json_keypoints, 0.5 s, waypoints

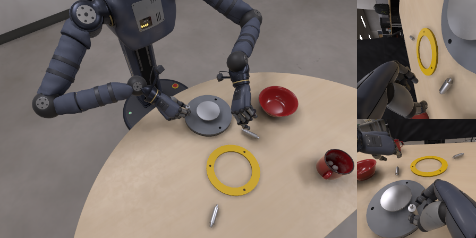R 444 -69 65, 8 68 -73, 99 -12 0, 5, tips 15 32 124, 16 59 125, 7 44 67, -9 40 59, -21 40 53. L 650 73 91, 69 25 -68, -34 94 0, 27, tips 15 -18 124, 15 -76 126, 6 -44 74, -10 -40 66, -21 -39 60. Base. Camera 874 -360 815, -46 27 -85, 58 81 -7
{"right": {"points": [434.5, -151.1, 152.1, 431.9, -67.9, 64.8, 456.5, -70.8, 64.8], "thumb": [14.8, 31.9, 124.4], "index": [15.7, 59.1, 125.3], "middle": [6.7, 44.3, 66.7], "ring": [-9.4, 40.2, 59.2], "little": [-21.0, 39.6, 53.3]}, "left": {"points": [567.9, 43.3, 173.6, 642.3, 94.8, 91.4, 658.1, 50.6, 91.4], "thumb": [15.1, -17.8, 124.5], "index": [15.2, -75.8, 125.5], "middle": [6.0, -43.8, 73.9], "ring": [-10.1, -40.2, 65.6], "little": [-21.1, -39.1, 59.5]}, "base": [0.0, 0.0, 0.000]}

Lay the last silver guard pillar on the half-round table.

{"right": {"points": [434.6, -151.4, 185.3, 434.4, -68.5, 97.9, 454.3, -70.9, 98.0], "thumb": [16.8, 49.6, 118.5], "index": [18.5, 43.7, 119.5], "middle": [6.8, 44.3, 63.2], "ring": [-10.0, 40.8, 57.1], "little": [-21.0, 40.6, 52.0]}, "left": {"points": [567.8, 43.3, 173.4, 642.1, 95.0, 91.1, 658.1, 50.6, 91.2], "thumb": [14.4, -18.3, 124.5], "index": [14.5, -76.5, 125.3], "middle": [6.0, -43.8, 74.1], "ring": [-10.1, -40.1, 65.5], "little": [-21.5, -39.1, 58.9]}, "base": [0.2, 0.0, 0.000]}
